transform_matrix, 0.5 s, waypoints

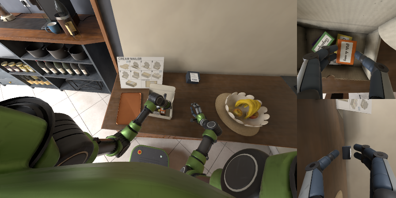R 534 -282 89, 90 41 -12, 11 5 99, 36, tips 0 -27 145, 12 26 147, -12 26 147. L 490 -46 69, 26 0 -97, -1 -100 0, 39, tips 0 27 145, 12 -29 146, -12 -30 146. Base. Camera 100 11 839, 50 9 -86, 18 -98 0
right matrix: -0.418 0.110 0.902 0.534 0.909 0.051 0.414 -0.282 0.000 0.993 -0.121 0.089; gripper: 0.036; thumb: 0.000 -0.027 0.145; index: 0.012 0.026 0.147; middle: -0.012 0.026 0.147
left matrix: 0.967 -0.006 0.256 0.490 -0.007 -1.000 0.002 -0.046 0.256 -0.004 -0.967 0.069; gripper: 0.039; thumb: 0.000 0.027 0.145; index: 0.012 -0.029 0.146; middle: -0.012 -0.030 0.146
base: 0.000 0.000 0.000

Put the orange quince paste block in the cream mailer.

right matrix: -0.418 0.110 0.902 0.534 0.909 0.051 0.414 -0.282 0.000 0.993 -0.121 0.090; middle: -0.012 0.026 0.146
left matrix: 0.967 -0.007 0.256 0.489 -0.007 -1.000 -0.001 -0.045 0.256 -0.001 -0.967 0.060; gripper: 0.025; thumb: 0.000 0.012 0.141; index: 0.012 -0.013 0.142; middle: -0.012 -0.015 0.143
